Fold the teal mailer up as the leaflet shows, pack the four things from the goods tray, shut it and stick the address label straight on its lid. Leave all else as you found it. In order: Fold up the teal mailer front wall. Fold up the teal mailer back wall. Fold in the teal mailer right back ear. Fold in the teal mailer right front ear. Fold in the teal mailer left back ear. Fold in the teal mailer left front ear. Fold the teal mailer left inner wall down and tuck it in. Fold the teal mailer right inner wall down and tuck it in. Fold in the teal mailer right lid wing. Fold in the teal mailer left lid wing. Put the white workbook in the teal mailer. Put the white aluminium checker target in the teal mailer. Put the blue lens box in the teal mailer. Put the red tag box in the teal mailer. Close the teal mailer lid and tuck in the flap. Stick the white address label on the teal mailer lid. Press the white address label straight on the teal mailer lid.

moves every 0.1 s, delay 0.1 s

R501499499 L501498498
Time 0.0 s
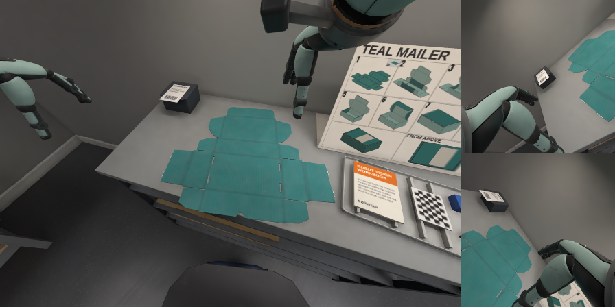C553 R525538309499600500508500600081t513490603i518589604m503589605e595500268 L422543306500600501490501400080t513510603i518411604m503410605e367532242 E505539

E490498
E466495
E433490
E401485
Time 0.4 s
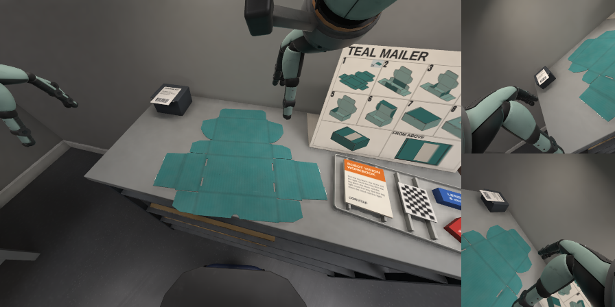C552 R518538311500600500500500600081t513490603i518589604m503589605e592500276 L416544300500600501498501400080t513510603i518411604m503410605e366532231 E501538

E380481
E373480
E383482
E409486
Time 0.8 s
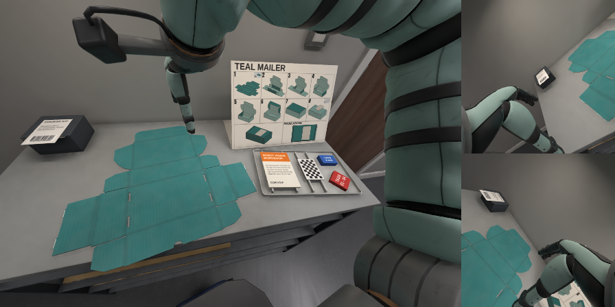C546 R476540309500600500453500588081t513490603i518589604m503589605e558503313 L392546250499600500546501411080t513510603i518411604m503410605e380535167 E472534

E445491
hold
hold
hold
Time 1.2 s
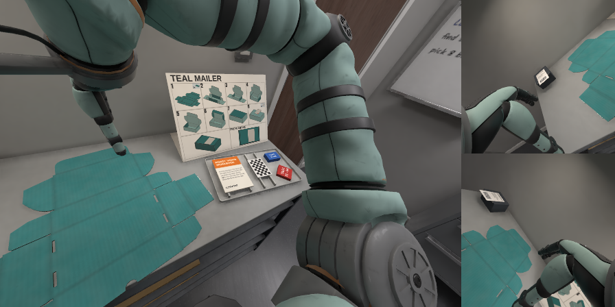C541 R457542301500600500433500574081t513490603i518589604m503589605e535505324 L389548223499600500566501425080t513510603i518411604m503410605e398537139 E457532

hold
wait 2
B499500500
B491500500
R502498499 B476500500
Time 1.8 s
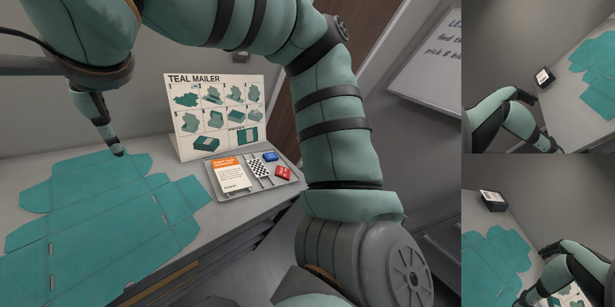C541 R457542300500600500432500574081t513490603i518589604m503589605e535505324 L389548223499600500566501425080t513510603i518411604m503410605e399537139 E457531

B462500500
L507495493 B453500500
B452500500
B459500500
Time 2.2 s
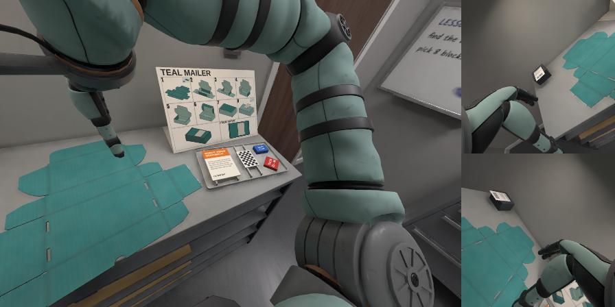C541 R458542300499600500432499573081t513490603i518589604m503589605e533504326 L390547222499600501566501425080t513510603i518411604m503410605e397537141 E457531

B472500500
B488500500
hold
hold
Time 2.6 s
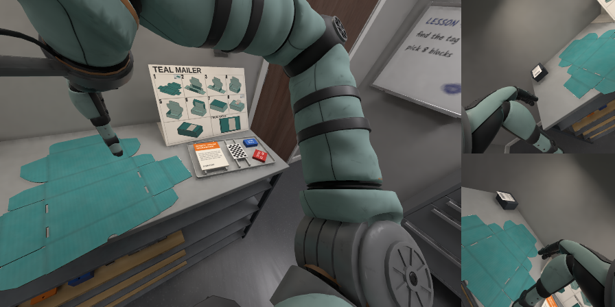C541 R456542301499600500432499573081t513490603i518589604m503589605e533505326 L389548223499600500567501425080t513510603i518411604m503410605e398537140 E457531

hold
hold
hold
hold
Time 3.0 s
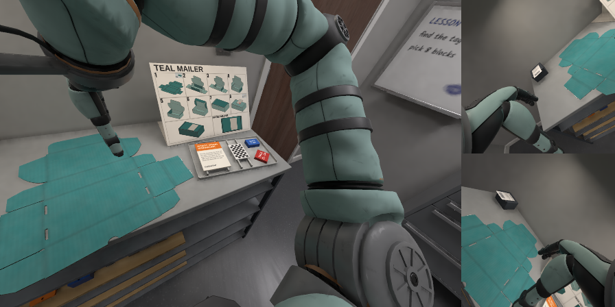C541 R457542300499600500432500574081t513490603i518589604m503589605e535505324 L389548223499600500566501425080t513510603i518411604m503410605e399537139 E457531

hold
hold
hold
E502500
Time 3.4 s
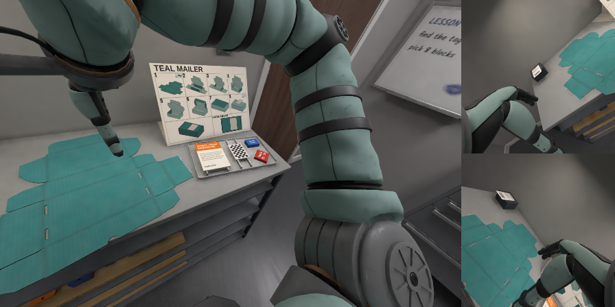C541 R457542300500600500432500574081t513490603i518589604m503589605e535505324 L389548223499600500566501425080t513510603i518411604m503410605e399537139 E457531

E518500
E547500
E581500
E608500
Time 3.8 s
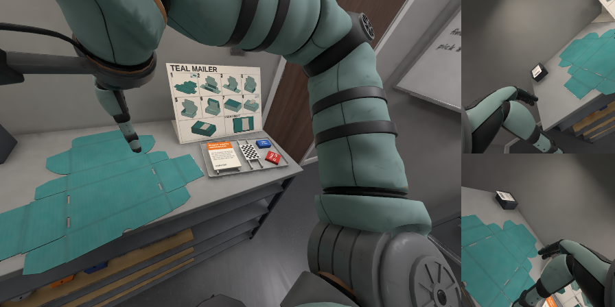C542 R465542305499600500441500581081t513490603i518589604m503589605e545504320 L389547235499600500557501418080t513510603i518411604m503410605e389536151 E464531

E619500
E613500
E590500
E555500
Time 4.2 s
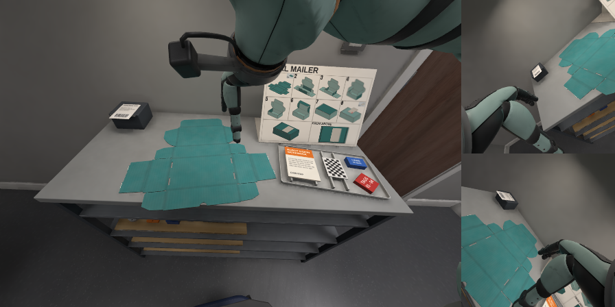C545 R506540311500600500486500599081t513490603i518589604m503589605e583503287 L406546285499600501513501401080t513510603i518411604m503410605e367535210 E492531

hold
hold
hold
hold
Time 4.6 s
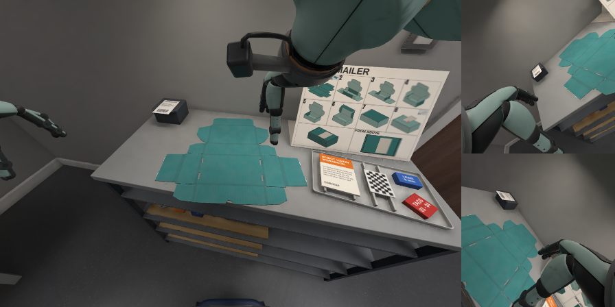C545 R517540309500600500499500600081t513490603i518589604m503589605e591503275 L415546297500600501499501400080t513510603i518411604m503410605e366535228 E500531

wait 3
Li499500500m500506500
Li498500500m500528495
Li496500500m501547477
Li496500500m502543464
Lm503524467
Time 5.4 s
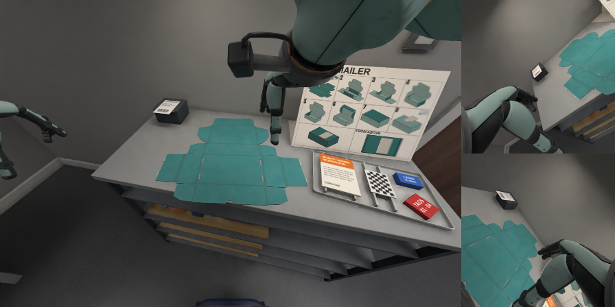C545 R517540309500600500499500600081t513490603i518589604m503589605e591503275 L415546297500600501499501400072t513510603i516411604m502440599e366535228 E500531

hold
Lm500502492
Lm500500495
hold
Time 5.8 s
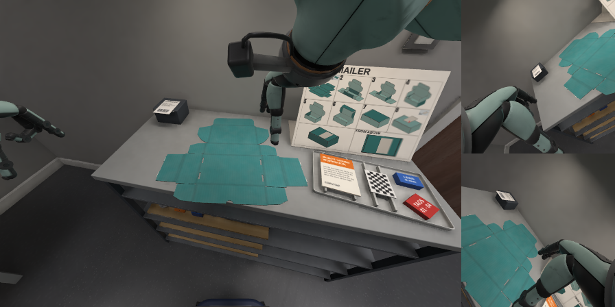C545 R517540309500600500499500600081t513490603i518589604m503589605e591503275 L415546297500600501499501400060t513511603i513412604m505464566e366535228 E500531

R500500498499500501500
R498502497497500503500
R495504495495500505500e500502502
R491507491491501507500e499501502
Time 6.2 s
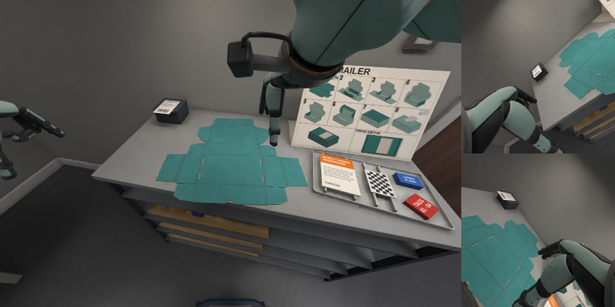C545 R516541309498600498499502600081t513490603i518589604m503589605e591504276 L415546297500600501499501400060t513511603i513412604m505463563e366535228 E500531

R487509488488502510500e499504503
R483510485485503514500e500507504
R480509483481504517500e501507505
R477507480477506519500e501507506
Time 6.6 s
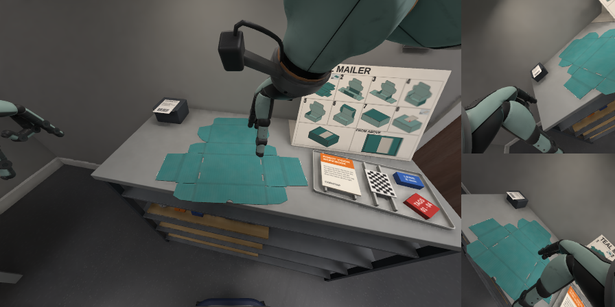C546 R510545303482597481500520598081t513490603i518589604m503590605e591504277 L415546297500600501499501400060t513511603i513412604m505463563e366535228 E500531

R473504476473509522500e500509507
R470498475469512524500e500512507
R467491478465515526500e500512507
R467483484460519526500e501513508
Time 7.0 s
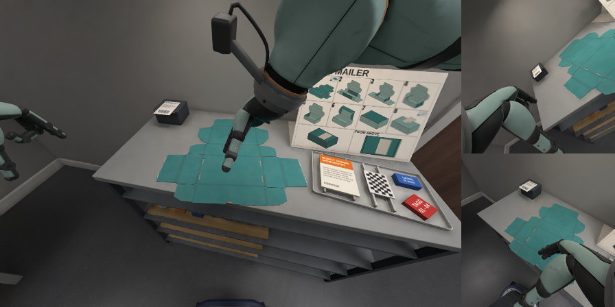C545 R496547293450572451500556583081t513490603i518589604m503590605e590508280 L415546297499600501499501400060t513511603i513412604m505463563e366535228 E500531

R468474490456523526500e501513507
R470468499452527526500e501515507
R473465514448530525500e502517508
R479464529444533523500e502516508
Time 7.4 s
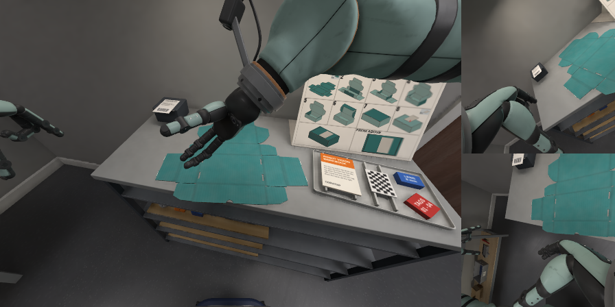C546 R479534287415509448490594532081t513490603i518589604m503590605e590512282 L415545296500600501499501400060t513511603i513412604m505463563e366535228 E500531

R487470542441534521500e502517508
R495480554439535519500 Le500499500
R504495562437536517500e502519507
R512510568435536516500 Le501501502
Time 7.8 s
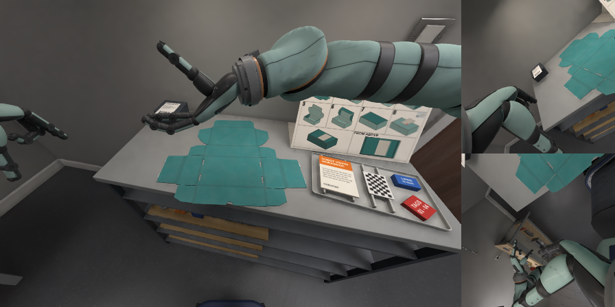C545 R472521309409461513459582461081t513490603i518589604m503590605e590520286 L415547297499600501499501400060t513511603i513412604m505463563e366536228 E500531

R519524566436535514500
R524540558437534512500
R527548547439534510500e500513504
R530557534442533508500
